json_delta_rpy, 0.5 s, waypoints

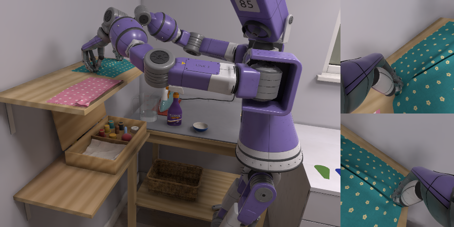R 618 -157 385, 0 0 -100, 100 -5 0, 0, tips 14 47 123, 22 51 126, 4 45 124, -13 47 122. L 632 55 385, 0 -1 -100, -100 6 0, 0, tips 14 -42 123, 21 -46 124, 5 -45 124, -12 -47 121. Base. Camera 98 1045 676, 20 -90 -40, -97 -24 6

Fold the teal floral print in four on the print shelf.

{"right": {"position": {"x": 5.1, "y": -0.4, "z": 33.2}, "rotation": {"roll": 0.2, "pitch": -2.7, "yaw": 0.4}, "thumb": {"thumb_x": 5.7, "thumb_y": 31.4, "thumb_z": -18.8}, "index": {"index_x": -3.2, "index_y": -22.5, "index_z": -11.1}, "middle": {"middle_x": 0.5, "middle_y": -8.5, "middle_z": -5.1}, "ring": {"ring_x": 0.0, "ring_y": 0.4, "ring_z": -0.4}}, "left": {"position": {"x": -0.6, "y": -2.7, "z": 35.5}, "rotation": {"roll": 0.4, "pitch": -2.5, "yaw": 0.8}, "thumb": {"thumb_x": 6.3, "thumb_y": -32.2, "thumb_z": -17.9}, "index": {"index_x": -3.6, "index_y": 19.3, "index_z": -10.6}, "middle": {"middle_x": -0.3, "middle_y": 8.2, "middle_z": -4.5}, "ring": {"ring_x": 0.0, "ring_y": -0.3, "ring_z": 0.0}}, "base": {"forward": 0.0, "left": 0.1, "turn_left": 0.0}}
